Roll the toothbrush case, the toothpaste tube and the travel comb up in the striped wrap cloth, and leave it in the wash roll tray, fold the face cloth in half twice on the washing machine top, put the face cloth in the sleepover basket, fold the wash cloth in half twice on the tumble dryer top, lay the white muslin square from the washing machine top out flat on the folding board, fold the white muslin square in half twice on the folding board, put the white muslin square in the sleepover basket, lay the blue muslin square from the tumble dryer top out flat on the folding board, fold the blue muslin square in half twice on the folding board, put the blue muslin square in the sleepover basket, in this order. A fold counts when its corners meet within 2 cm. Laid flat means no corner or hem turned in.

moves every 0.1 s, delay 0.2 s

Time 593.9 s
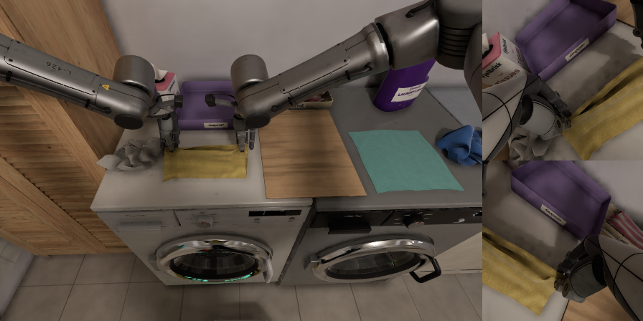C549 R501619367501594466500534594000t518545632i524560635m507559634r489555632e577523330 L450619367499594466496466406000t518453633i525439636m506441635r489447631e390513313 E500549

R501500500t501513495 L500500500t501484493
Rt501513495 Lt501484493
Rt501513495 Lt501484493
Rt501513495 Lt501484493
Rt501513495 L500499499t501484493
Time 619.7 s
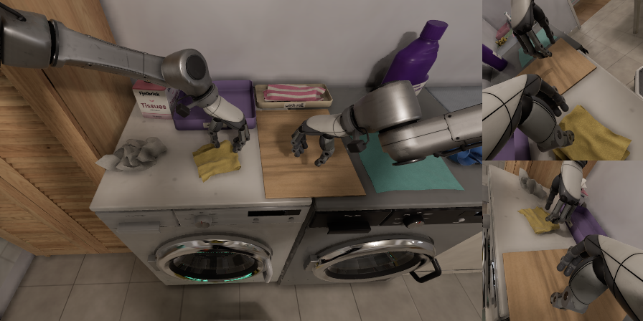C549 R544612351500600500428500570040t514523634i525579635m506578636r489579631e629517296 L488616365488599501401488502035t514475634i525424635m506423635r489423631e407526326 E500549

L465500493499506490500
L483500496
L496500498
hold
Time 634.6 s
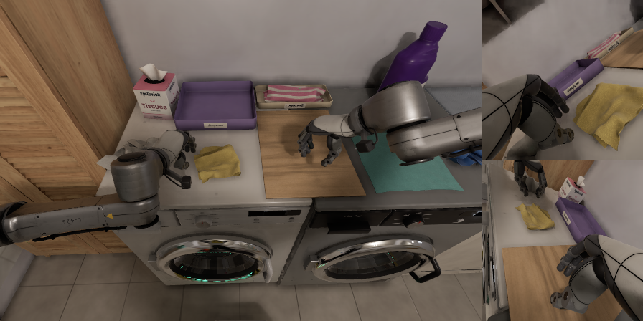C549 R549613352500600500429500570040t514523634i525579635m506578636r489579631e631516294 L463622360507593537486538408029t515472634i525427635m506427636r489426632e371593287 E500549

L515501496488491501500
L514502496488491501500
L514502496489491502500e527501523
L513504496490492502500
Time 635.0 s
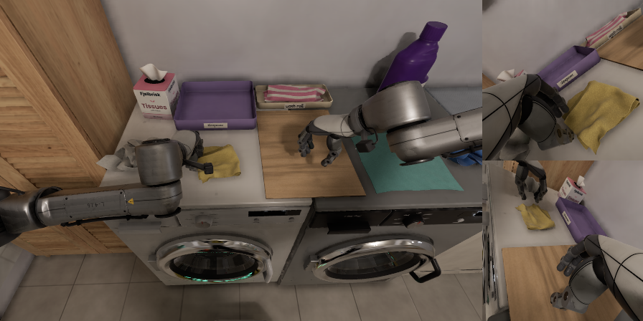C549 R549613352500600500429500570040t514523634i525579635m506578636r489579631e631516294 L469623358503598521499521402030t515472634i525427635m506426636r489426632e382596297 E500549

L508513497493495501500
L502520498
L499515499
hold
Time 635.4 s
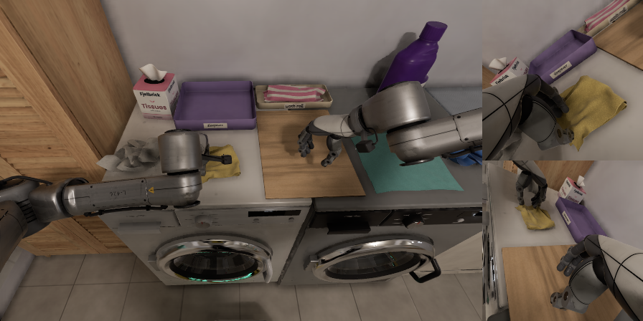C549 R548613351500600500429500570040t514523634i525579635m506578636r489579631e630516293 L473628356499600508508508401030t515472634i525427635m506426636r489426632e391597303 E500549

hold
hold
L500500499
L500501499
L500503499
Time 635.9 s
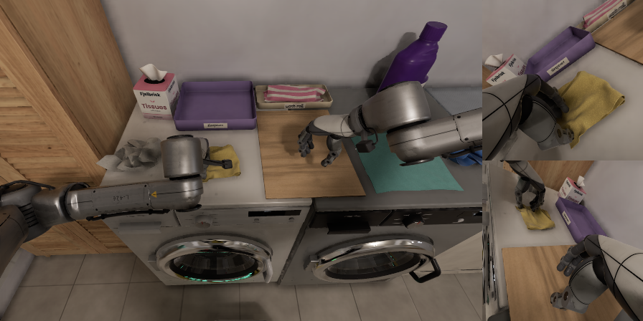C549 R548613352500600500429500570040t514523634i525579635m506578636r489579631e631516293 L473631356499600508508509401030t515472634i525427635m506426636r489426632e391599302 E500549

L499503499
L499503499
hold
Lt500501500
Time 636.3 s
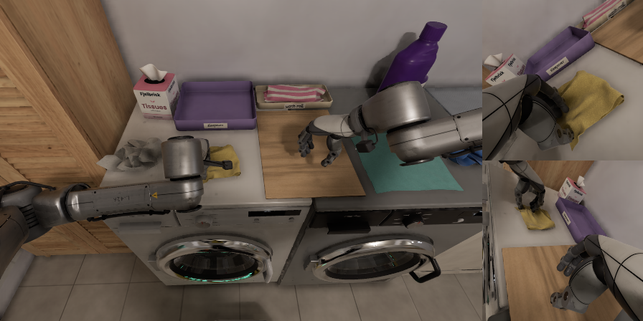C549 R548613352500600500429500570040t514523634i525579635m506578636r489579631e631516294 L473631356500600509508509401029t515472634i525427635m506426636r489426632e391600302 E500549

hold
L499502499
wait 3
Lt500498501i500502500m500502500r500502500
L499502501501500500500t500495499i500504499m500503499r500506500
Lt501488497i499508498m500505498r500507500
L499502502t502481494i499511497m500507498r500506500
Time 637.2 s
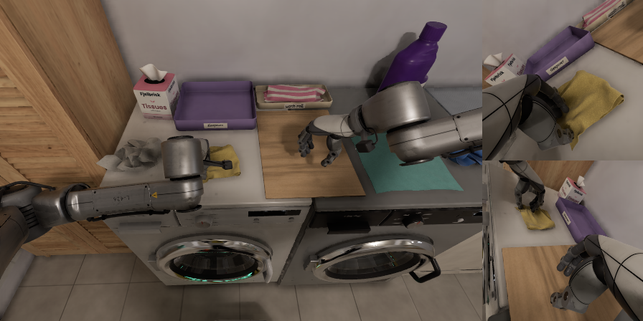C549 R548613352500600500429500570040t514523634i525579635m506578636r489579631e631516294 L473631357500600508507508401028t515471634i525428635m506427636r489427632e391600302 E500549

L499500501502500500500t501484496
L499500501t500490497r500502500
L499501501t499494498i500505499m500503499r500502500
L499501501t499493498i500506499m500504499r500503500
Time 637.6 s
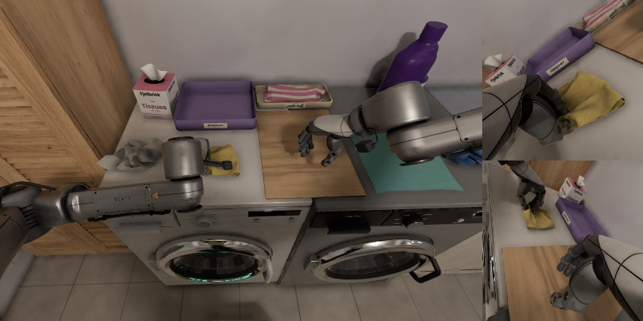C549 R548613352500600500429500570040t514523634i525579635m506578636r489579631e631516293 L473632357500599510507510401004t518456630i524436633m506434634r489434632e391600302 E500549

L500501501t499493498
Lt500492497i499507498r500503500
Lt500491497i499507498m500504499
L499501499t500492497
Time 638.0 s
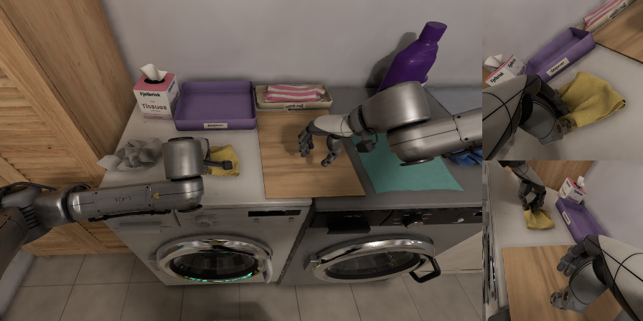C549 R548613352500600500429500570040t514523634i525579635m506578636r489579631e631516294 L473632358499599510507510401003t518456631i525437634m507435634r489437632e391600302 E500549

Lt500492497r499501500
Lt500493498
Lt500491497i499507498r500501500
Lt500490497m499504499
Lt500490496i499508497r500501500
Lt500489496m500505499
Lt500489496r500501500
Lt500489496
Lt500489496i499509497r500501500
Lt500489496
Lt500489496
Lt500489496m499505498
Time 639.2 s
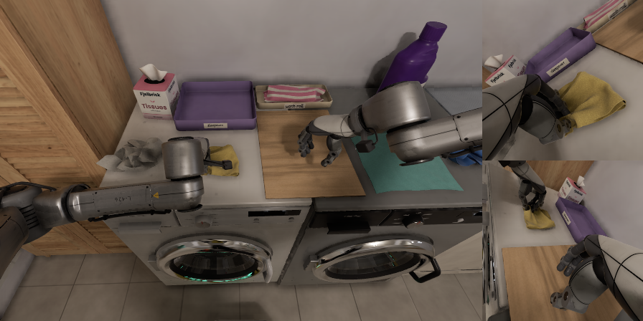C549 R548613352500600500429500570040t514523634i525579635m506578636r489579631e630516294 L473632358499599511507511401002t518456632i525438634m506437635r489441632e391600302 E500549

Lt500488496
L499500499t500488496
L499497499t500488496
L499495499t500488496m500505498r500501500
L500493499t500488495
L500493499t501488495i499510497m500505498
Lt501488495
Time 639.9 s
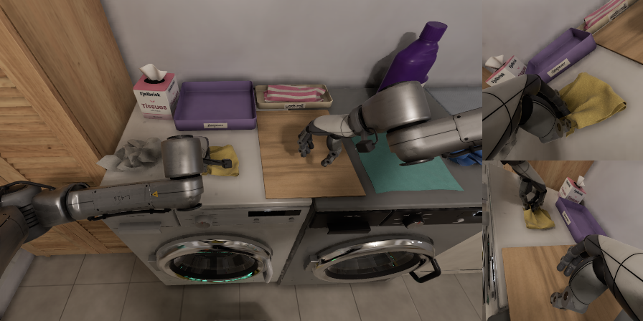C549 R548613352500600500429500570040t514523634i525579635m506578636r489579631e631516293 L473631358499599510507510401002t518456632i525438634m506437634r489441632e391600302 E500549

Lt501488495
Lt501487495m500506498r500501500
Lt501487495
Lt501487495
Lt501486495i498510496
L499500499t501486495
Lt501486495
Lt501486495m500506498
Lt501486495
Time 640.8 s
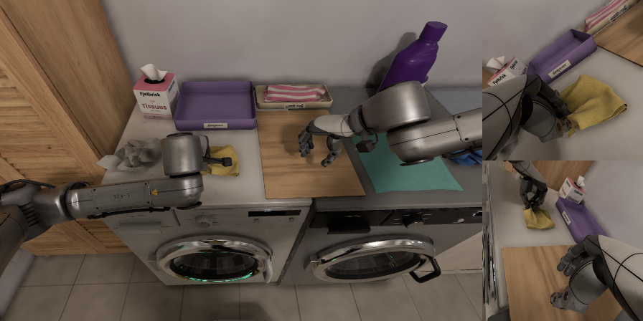C549 R548613352500600500429500570040t514523634i525579635m506578636r489579631e631516293 L473630358499599510507510401002t518456632i525438635m506438635r489443632e391599302 E500549

Lt501486495r500501500
Lt501486494i498511496e499496503
Lt501486494e494479511
L500498499501500500500t501485494e491461519
Lt501485494e491451522
Lt501485494e494448522
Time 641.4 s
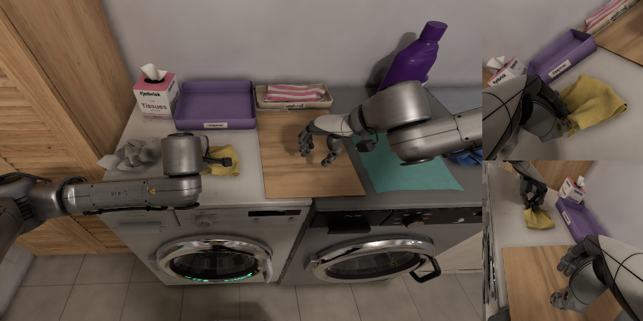C549 R548612352500600500429500570040t514523634i525579635m506578636r489579631e631516293 L473630358499599511507511401001t518456633i524439635m506439635r489444632e390595304 E500549

Lt501485494e498448520
Lt501485494e502448519
L499499499t501485494e507449518
Lt501485494e510449517
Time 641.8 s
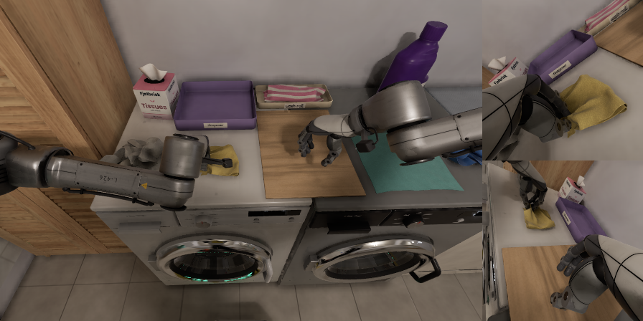C549 R548613351500600500429500570040t514523634i525579635m506578636r489579631e631516293 L473630358499599512508512401001t518456633i524439635m506439635r489444632e387575313 E500549

Lt501485494e513451515
L500498499499500500500t501485494e517451514
Lt501485494e520451513
Lt501485494e523455511
